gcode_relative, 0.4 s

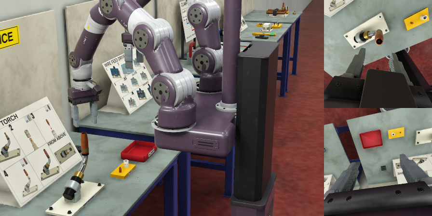R 391 -275 1216, 0 0 -100, 0 100 0, 94. L 441 46 1075, 0 0 -100, -62 -78 0, 56. Base. Camera -404 1474 1668, 34 -88 -32, -93 -36 -1

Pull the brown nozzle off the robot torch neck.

T2 G91 G1 X10.3 Y-8.4 Z-18.4 A-0.1 B0.0 C-12.7 S56.0
